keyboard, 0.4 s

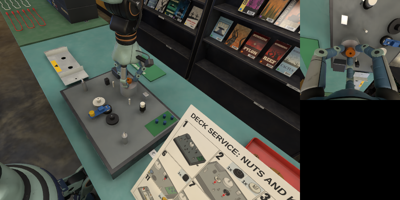R -53 385 435, 0 100 0, -94 0 -34, 33, tips 0 -24 147, 21 12 147, -21 12 147. Base. Camera 1295, 5 75 66, 100 -6 0

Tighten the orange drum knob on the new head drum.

> f2 q15 x5 thumb 0 1 0 index -1 -1 0 middle 1 0 0
